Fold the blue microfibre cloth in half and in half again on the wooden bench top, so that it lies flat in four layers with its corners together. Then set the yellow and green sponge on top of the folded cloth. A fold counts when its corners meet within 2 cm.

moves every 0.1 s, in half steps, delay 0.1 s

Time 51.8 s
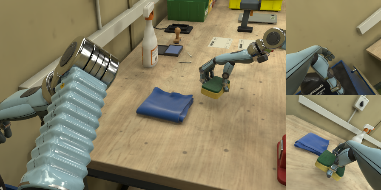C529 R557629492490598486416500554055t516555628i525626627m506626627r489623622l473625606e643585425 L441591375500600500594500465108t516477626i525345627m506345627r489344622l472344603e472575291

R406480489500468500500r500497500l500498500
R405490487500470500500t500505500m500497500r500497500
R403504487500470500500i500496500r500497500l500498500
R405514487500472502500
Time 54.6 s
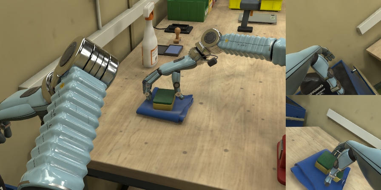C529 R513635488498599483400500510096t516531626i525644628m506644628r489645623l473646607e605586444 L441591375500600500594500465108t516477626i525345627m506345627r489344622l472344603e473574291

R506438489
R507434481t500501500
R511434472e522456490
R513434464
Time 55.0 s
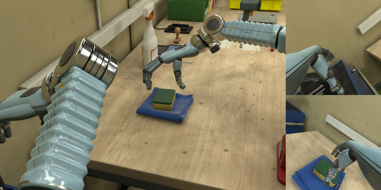C529 R514623485498599483400500510094t516534626i525645627m506644628r489645622l473648606e608577443 L441591375500600500594500465108t516477626i525345627m506345627r489344622l472344603e473574291

R514434458498498500500
R516436458
R511462474
R506488491
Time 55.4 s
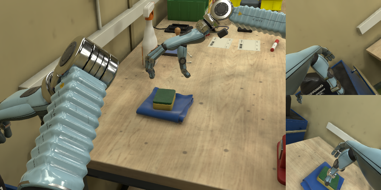C529 R517607476498599483400500509094t516534626i525645627m506644628r489645622l473648606e615573440 L441591375500600500594500465108t516477626i525345627m506345627r489344622l472344603e473575291

hold
R500500500500500500500
hold
hold
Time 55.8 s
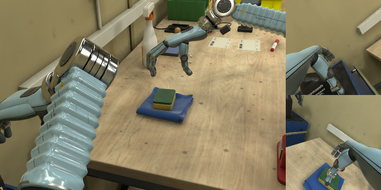C529 R518607476498598483400500509094t516534626i525645627m506644628r489645622l473648606e615573440 L441591375500600500594500465108t516477626i525345627m506345627r489344622l472344603e473575291

hold
hold
hold
hold
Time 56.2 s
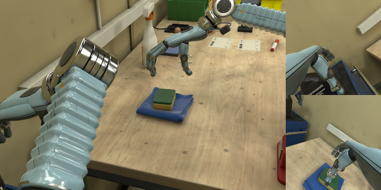C529 R518607476498598483400500509094t516534626i525645627m506644628r489645622l473648606e615573440 L441591375500600500594500465108t516477626i525345627m506345627r489344622l472344603e473575291

hold
hold
hold
hold
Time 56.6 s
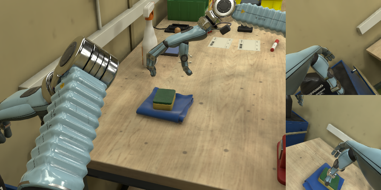C529 R518607476498598483400500509094t516534626i525645627m506644628r489645622l473648606e615573440 L441591375500600500594500465108t516477626i525345627m506345627r489344622l472344603e473575291

done
